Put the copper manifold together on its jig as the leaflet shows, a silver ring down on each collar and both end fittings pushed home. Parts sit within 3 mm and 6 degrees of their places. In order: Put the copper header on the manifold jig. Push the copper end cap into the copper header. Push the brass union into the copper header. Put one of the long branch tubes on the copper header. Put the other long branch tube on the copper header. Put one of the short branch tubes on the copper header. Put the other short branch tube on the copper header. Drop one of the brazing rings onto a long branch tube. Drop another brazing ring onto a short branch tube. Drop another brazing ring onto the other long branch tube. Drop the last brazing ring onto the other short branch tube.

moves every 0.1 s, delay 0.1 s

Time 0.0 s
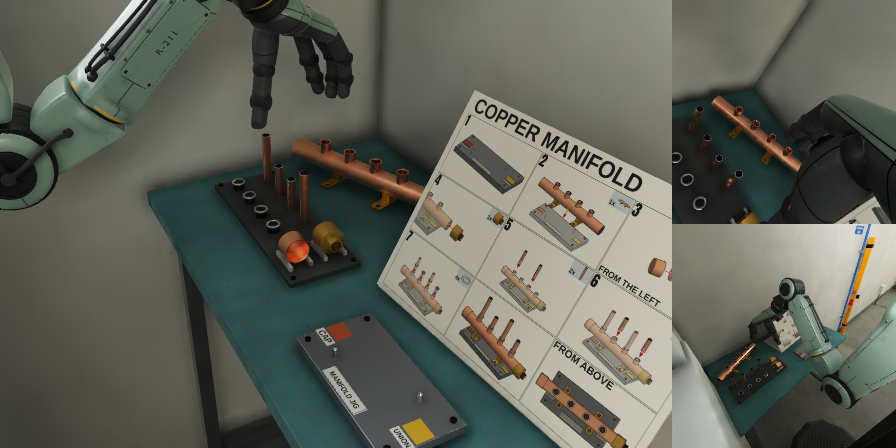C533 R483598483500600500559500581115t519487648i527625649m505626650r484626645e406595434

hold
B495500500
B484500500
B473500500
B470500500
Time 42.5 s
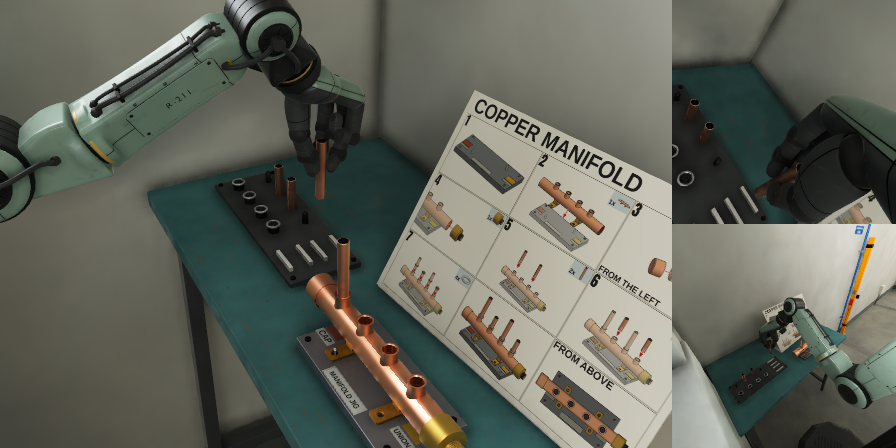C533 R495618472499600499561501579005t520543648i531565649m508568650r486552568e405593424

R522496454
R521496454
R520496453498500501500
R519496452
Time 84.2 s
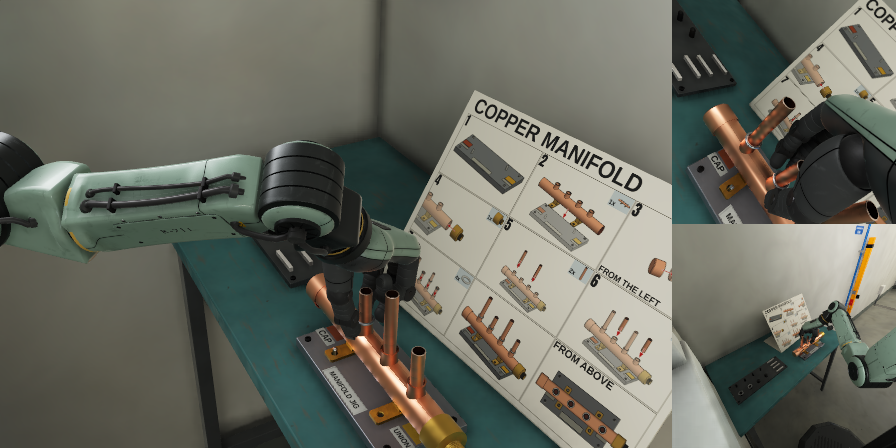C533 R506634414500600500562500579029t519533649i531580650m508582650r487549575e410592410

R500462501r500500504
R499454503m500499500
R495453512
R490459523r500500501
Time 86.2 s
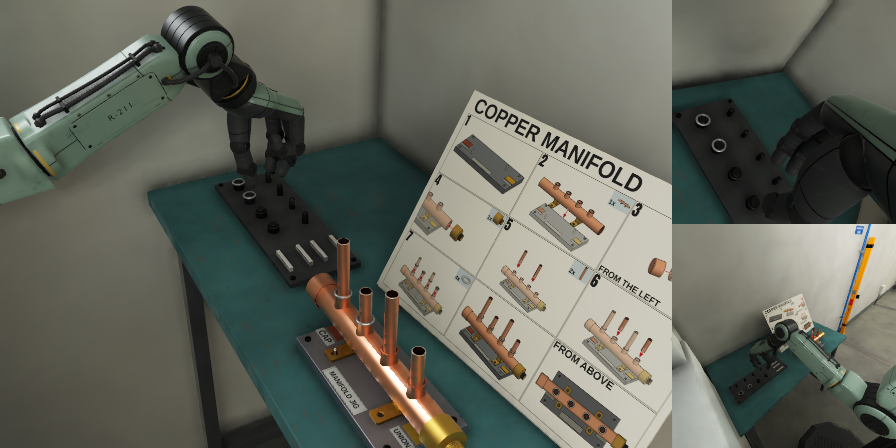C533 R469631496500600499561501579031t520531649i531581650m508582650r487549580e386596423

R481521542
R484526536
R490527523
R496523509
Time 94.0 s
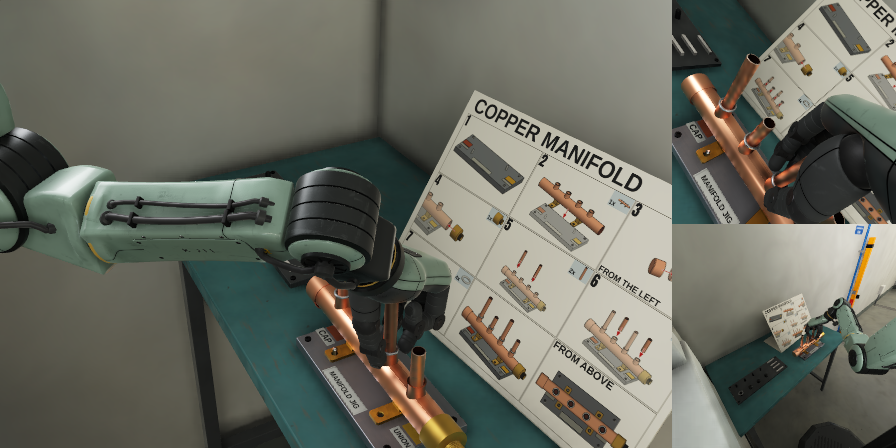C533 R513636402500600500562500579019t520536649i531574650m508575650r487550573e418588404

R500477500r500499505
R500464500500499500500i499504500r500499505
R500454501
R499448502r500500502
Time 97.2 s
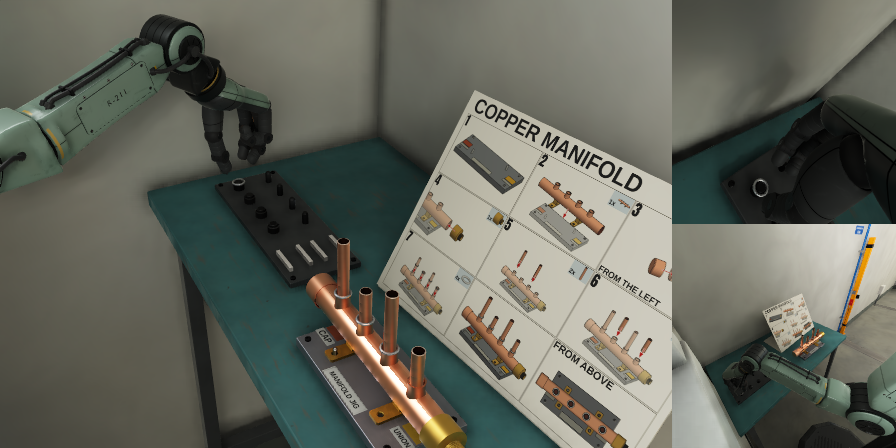C533 R456643523500600499561501579032t520531649i530581650m508581650r487549579e388595429

R500504500
hold
R500500500
R500501500
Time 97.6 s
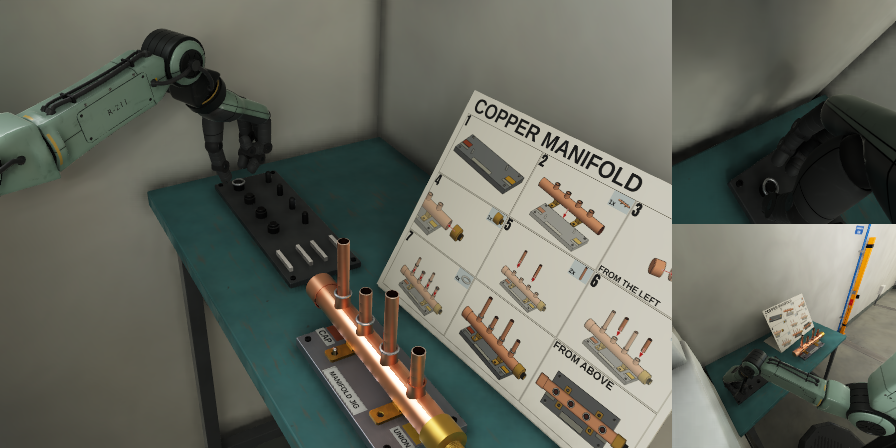C533 R456646523500600500561500579032t520531649i530581650m508581650r487549579e388596429

R500506499
R500511499t500503500i500498500m500498500
R500513500t500506500i500495500m500494500
R500511500t500506500i500495500
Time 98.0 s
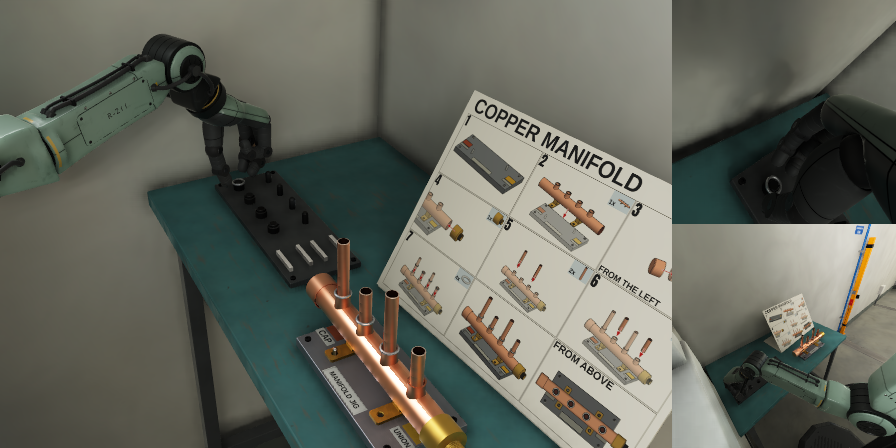C533 R456649523500600500561500579029t520532649i530580650m508580650r487549579e388596429

R500506500t500506500i500495500m500494500
Rt500505500i500495500m500494500
Rt500505500i500495500m500494500
Rt499501499i500494500m500499499
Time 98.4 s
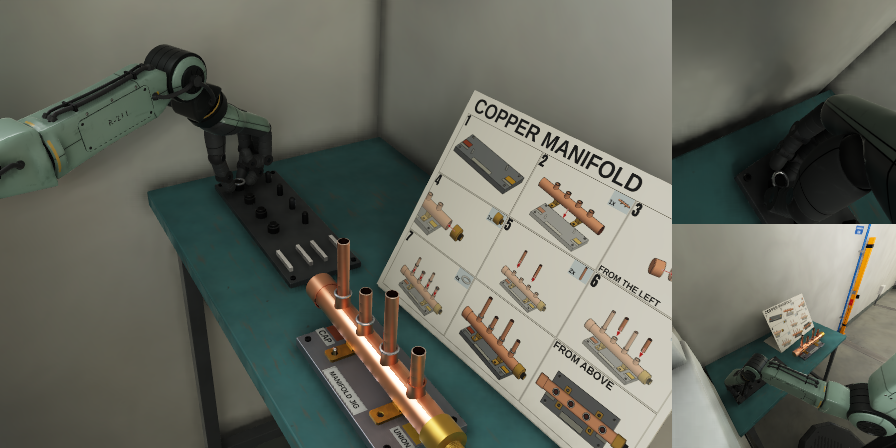C533 R456651523500600500561500579017t520538649i531574650m508573651r487549579e388596429

Rt500504499i500499500m500497499
Rt500507498i500499499m500497498r500500498
Rr500500496
Rt501506499
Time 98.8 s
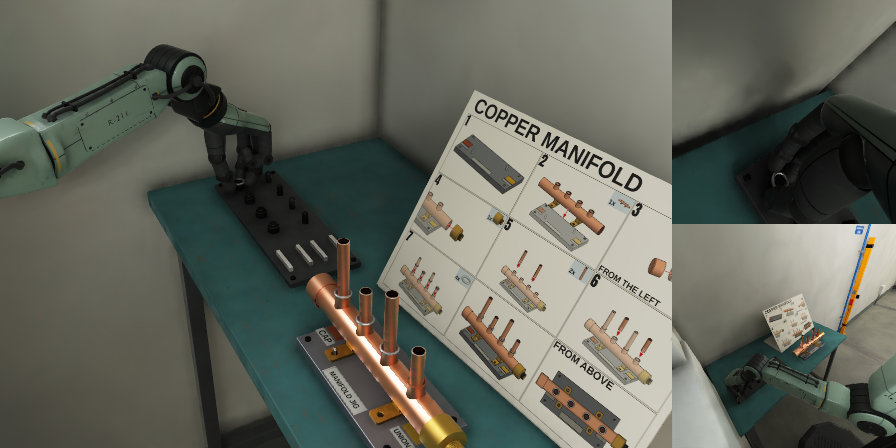C533 R456651523500600500561500579015t520538649i531573650m508573650r487549578e388596428

R500499500r500500497
R500493500
R500483500r500501498
R500471500
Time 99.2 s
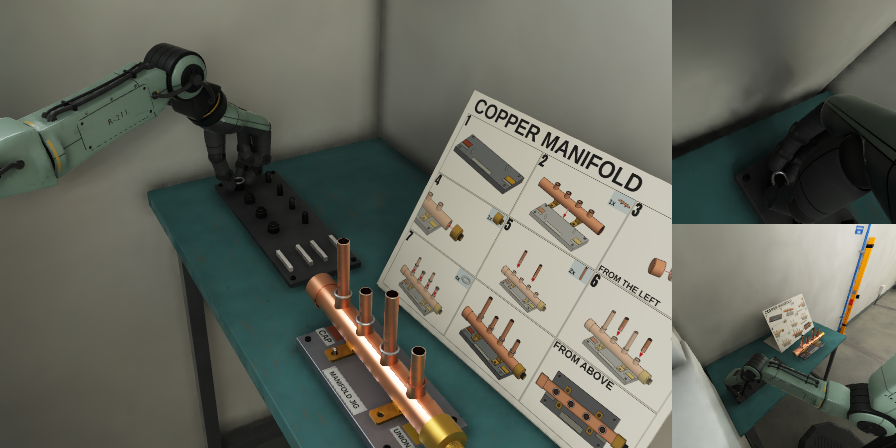C533 R456649523500600500561500579015t520539649i531573650m508573650r487549575e388596428

R501460499
R503454494
R507454487
R513464474
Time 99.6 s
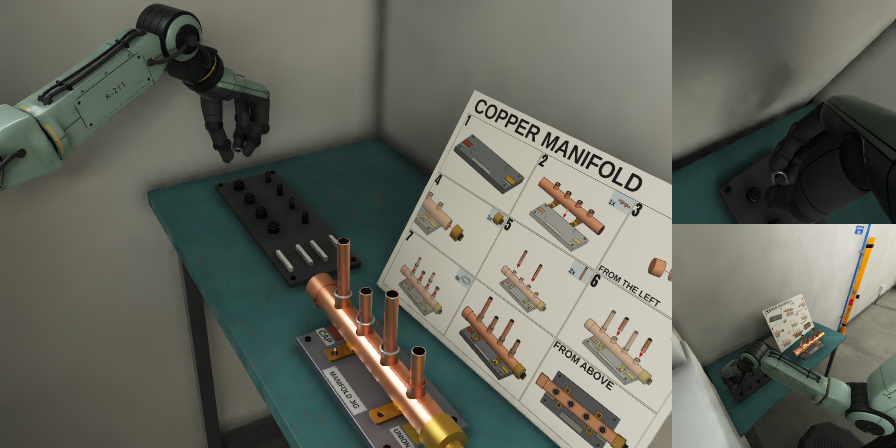C533 R457631521500600500561500579015t520539649i531573650m508573650r487550574e389595429

R518476462
R521486455
R523492453
R523494452
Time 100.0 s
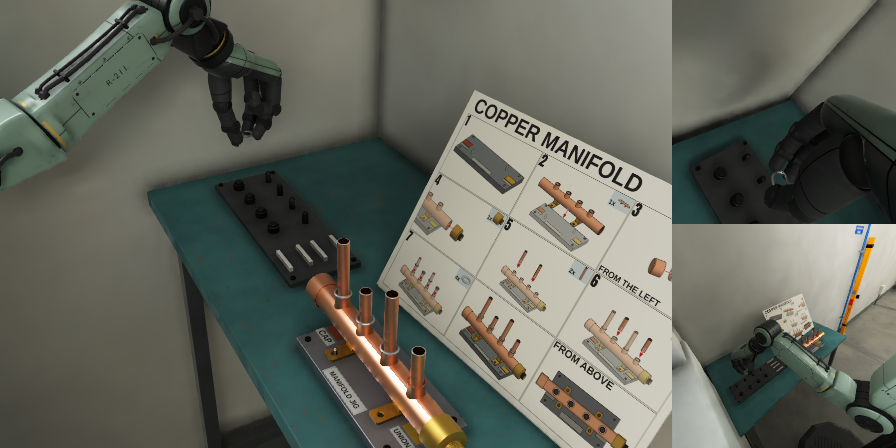C533 R465621504500600501561499579015t520539649i531573650m508573650r487550574e389596425

R523494452
R522494452
R522494452
R523494453
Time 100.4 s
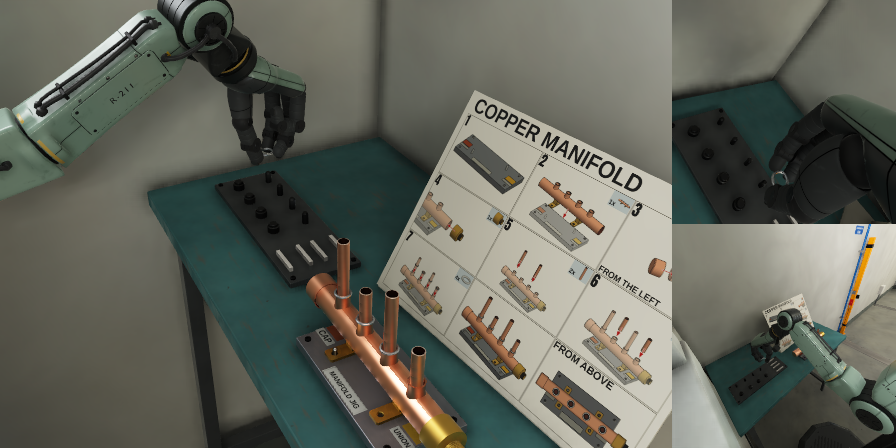C533 R474619483500600501561499579015t520539649i531573650m508573650r487550574e389596422

R523494453
R523494452
R523494452
R522494452
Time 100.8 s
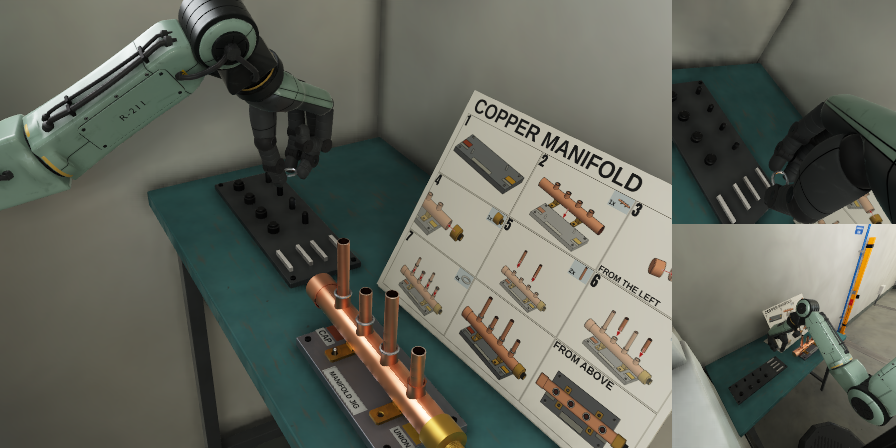C533 R484616463500600501561499579015t520539649i531573650m508573650r487550574e395595420

R522494453
R523494453
R523494453
R523493453
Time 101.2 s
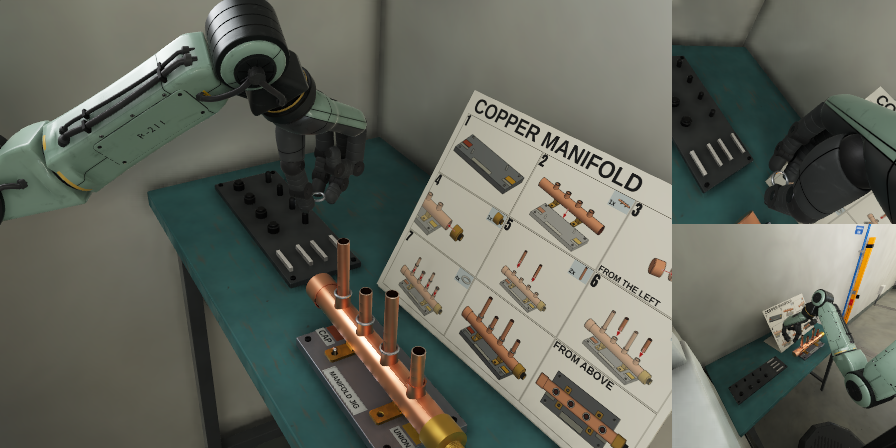C533 R494613442500600501561499580015t520539649i531573650m508573650r487550574e404593417

R522493453
R522494453
R522494453
R522493453
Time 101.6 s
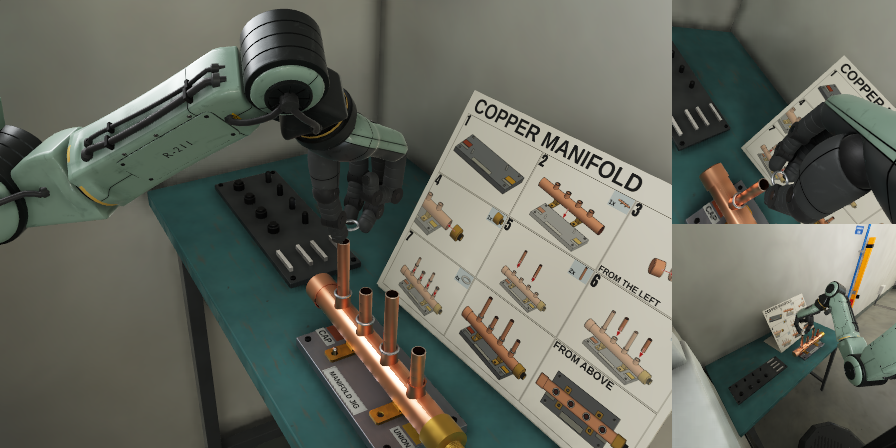C533 R504611421500600501561500579015t520539649i531573650m508573650r487550574e416589409

R522494453
R522498453
R521504455
R517518463
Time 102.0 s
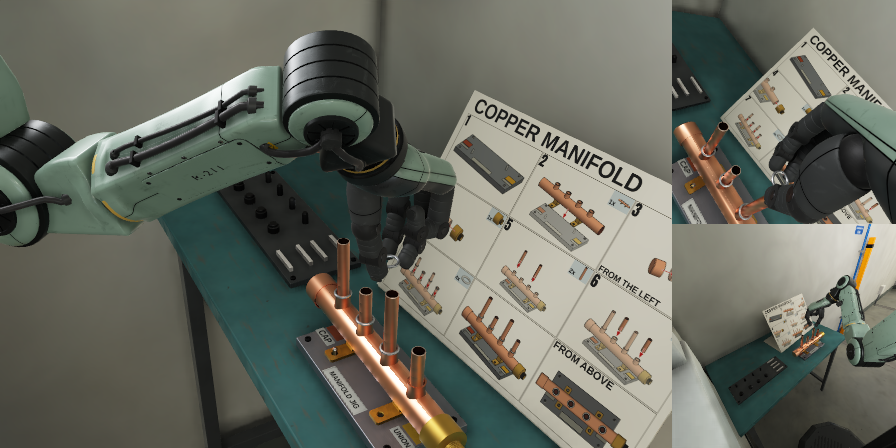C533 R514609400500600501561500580015t520539649i531573650m508573650r487550574e427583399

R512532473
R506533486
R502526496
R500515500
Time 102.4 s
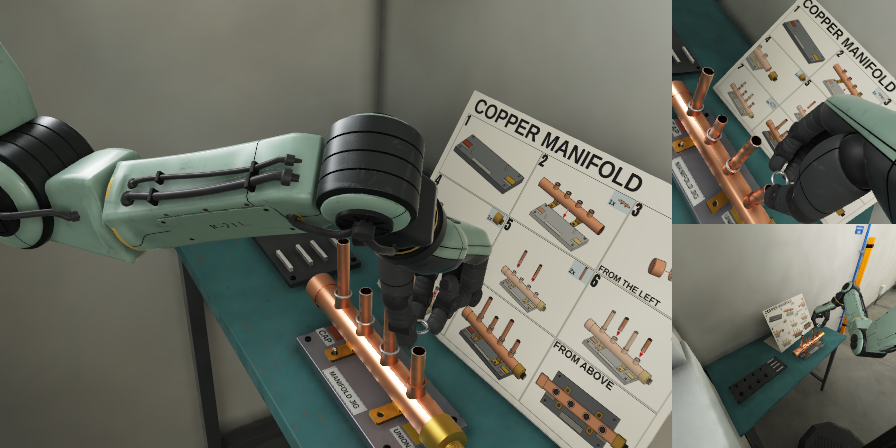C533 R519621390499600501561500580015t520539649i531573650m508573650r487550574e428582397

hold
hold
hold
R500503500
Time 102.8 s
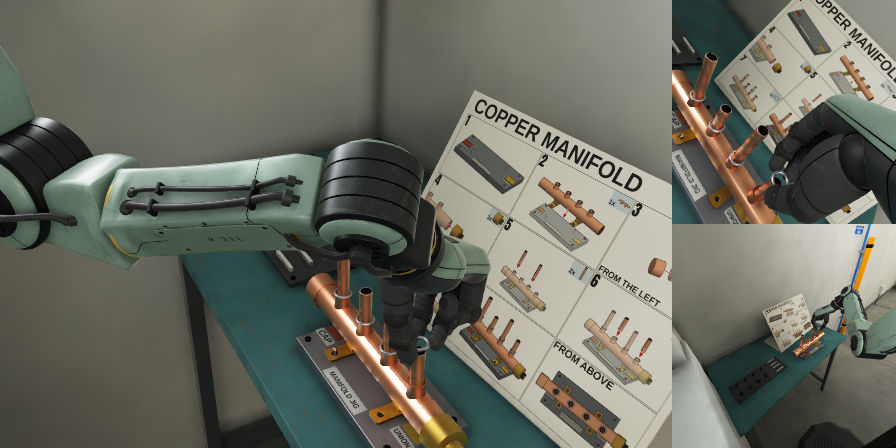C533 R519624390500600500561500579015t520539649i531573650m508573650r487550574e427582397

R500506500
R500506500
R500505499
R500507500
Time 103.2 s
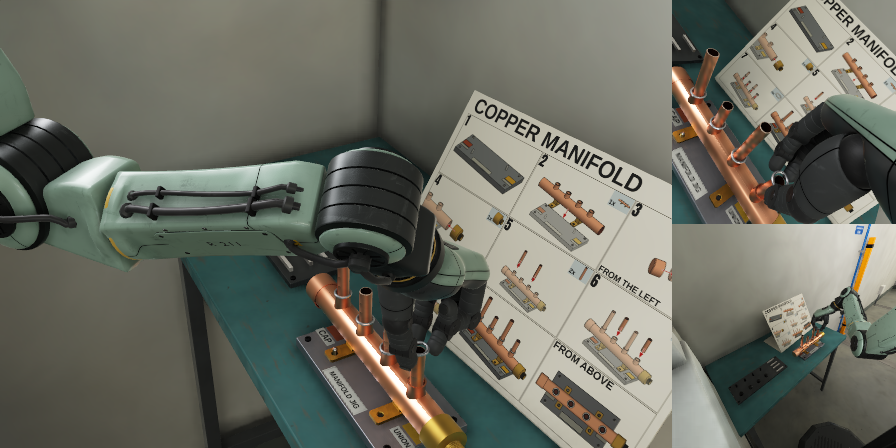C533 R519626390500600500561500579015t520539649i531573650m508573650r487550574e427582397

R500510500
R500516500
R500521500
R499518500
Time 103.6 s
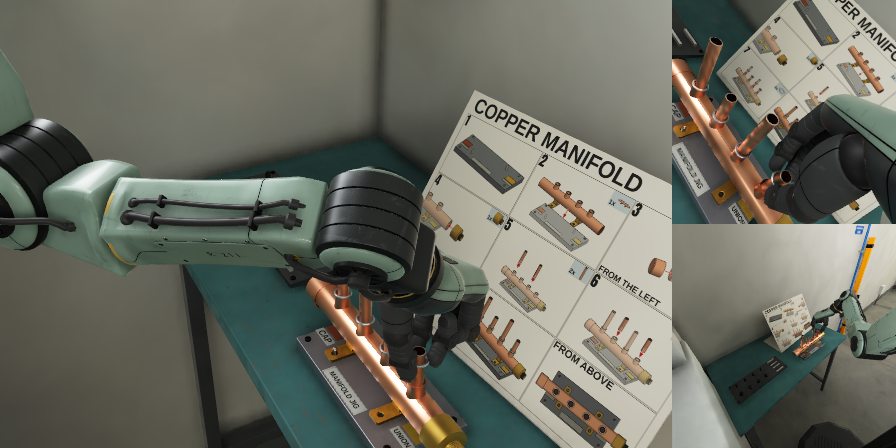C533 R519632390500600500561500579015t520539649i531573650m508573650r487550574e427583397

R500512500
hold
R500501500
hold
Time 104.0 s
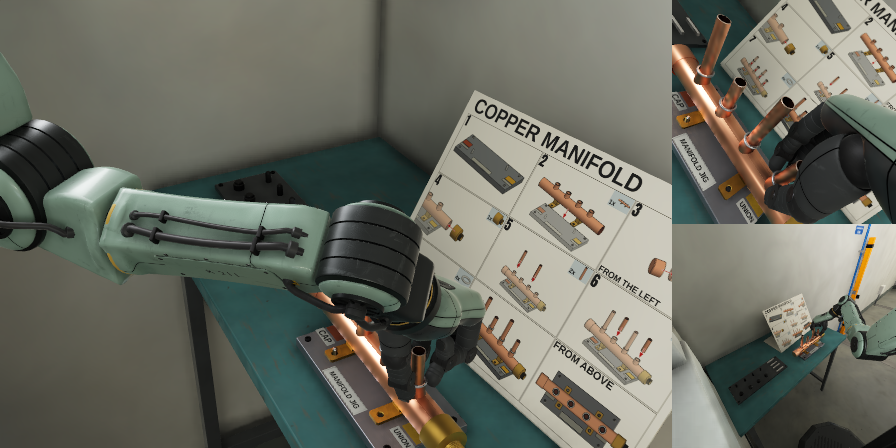C533 R519636390500600500561500579015t520539649i531573650m508573650r487550574e426583397

hold
Rt500503499m500499500
R500500500500501500500t500499500i500499500m500499500
Ri500501500m500501500
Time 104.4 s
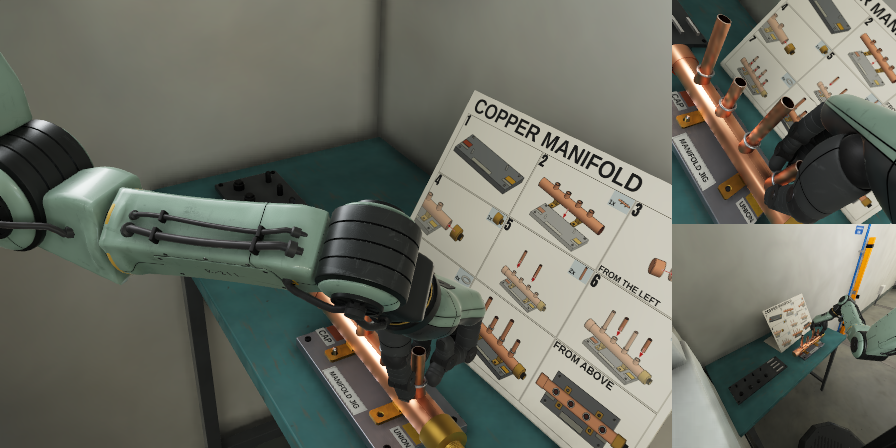C533 R519636390500600500561500579015t520539649i531573650m508573651r487550574e426583397

hold
Rt500499500i500502500m500502500
Ri500502500
R500498500t500495500i500505500m500505500
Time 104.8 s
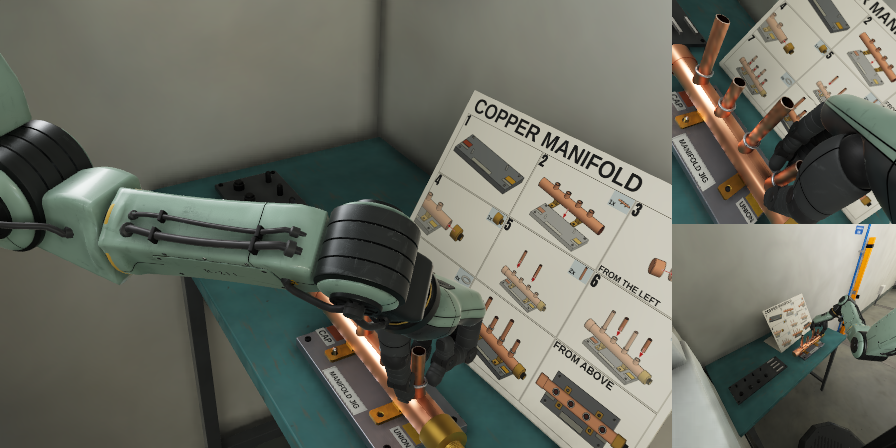C533 R519636390500600500562500579019t520537649i531575650m508575651r487550574e426583397

R500488500t500493500i500507500m500507500r500499503
R500475501500499500500t500495499i500505500m500506499r500499504
R499462502m500503499r500499505
R498453505t500501500i500499500m500499500
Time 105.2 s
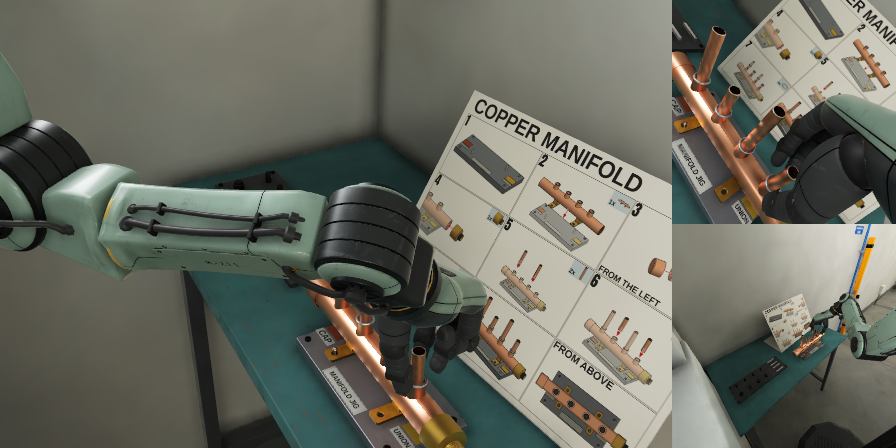C533 R519629390500600500561500579031t520531649i531581650m508581650r487549577e427583397

R494454515t500498500i500502500m500502500r500500502
R490461528t500494500i500506500m500506500
R485473540t500491500i500510500m500509500
R483482547t500492500m500508500
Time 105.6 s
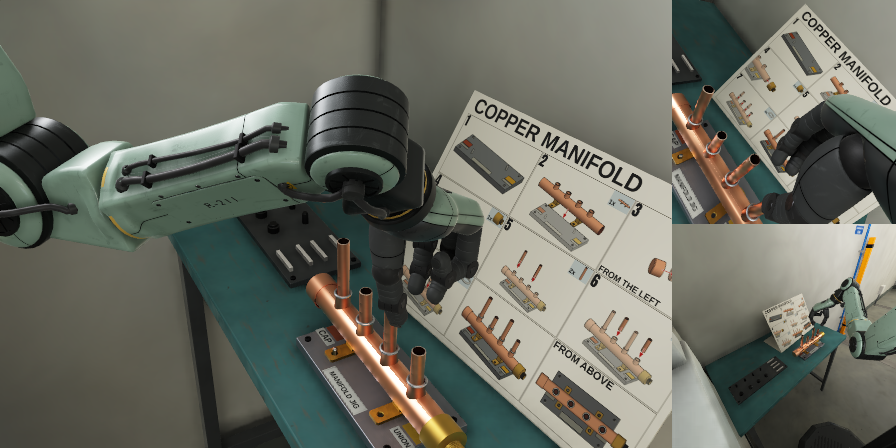C533 R516610398501600499561500579038t520528649i531585650m508585650r487549579e426584401

R481488550m500504500
R481489550
R482489548
R483490546
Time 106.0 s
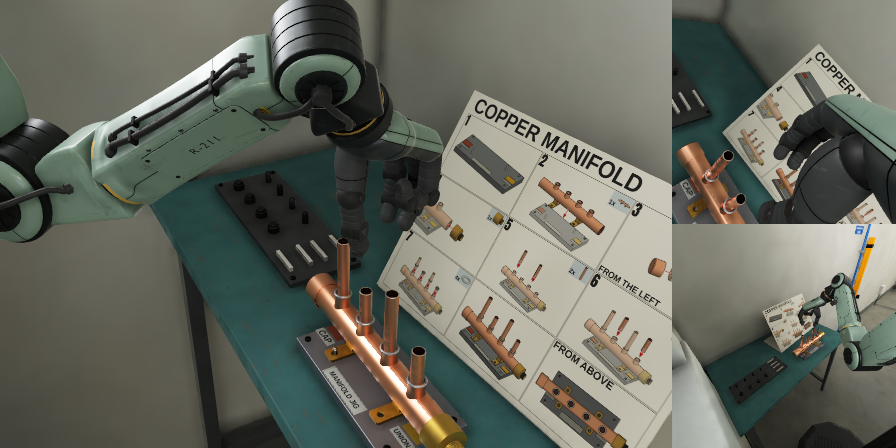C533 R508604420500600499561500579050t520522649i531591650m508591650r487549579e419588410

R486492537
R490494526
R495497513
hold
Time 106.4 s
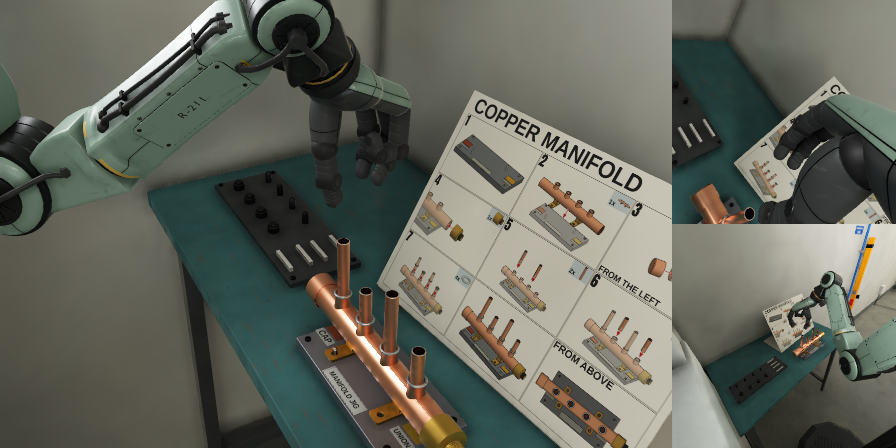C533 R502601434500600499561500579050t520522649i531591650m508591650r487549579e416590415

hold
hold
hold
hold
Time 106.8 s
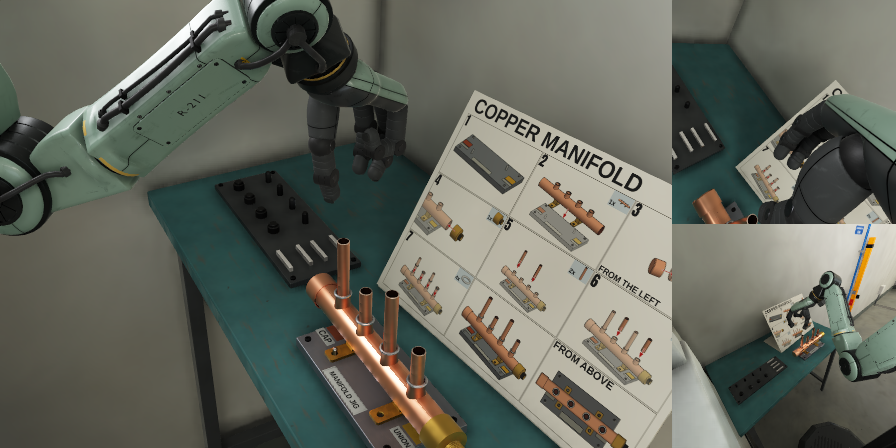C533 R502601434500600500561500579050t520522649i531591650m508591650r487549579e416590414

hold
R500500500
hold
hold
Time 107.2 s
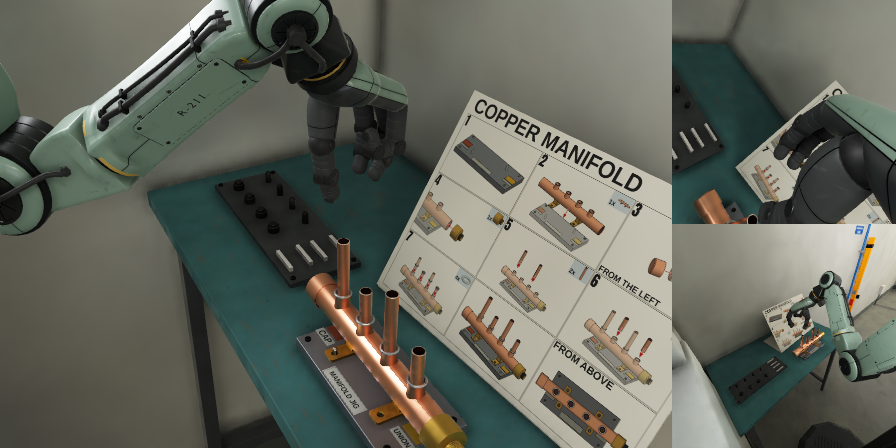C533 R502601434500600500561500579050t520522649i531591650m508591650r487549579e416590414

hold
hold
hold
hold
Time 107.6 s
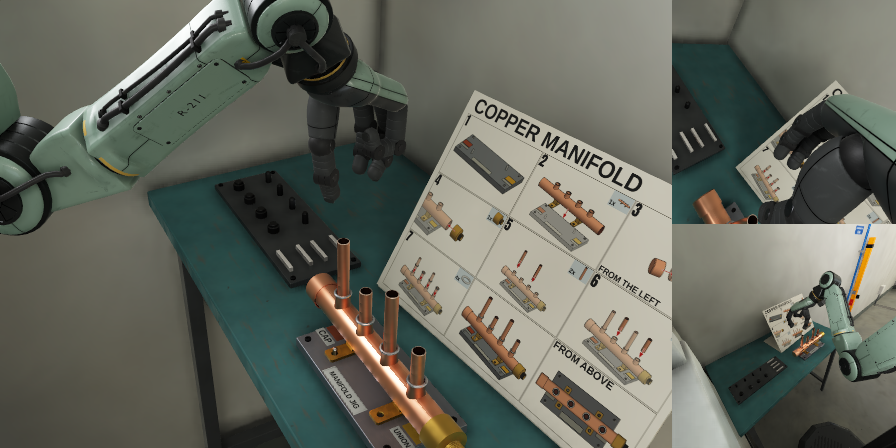C533 R502601434500600500561500579050t520522649i531591650m508591650r487549579e416590414

done
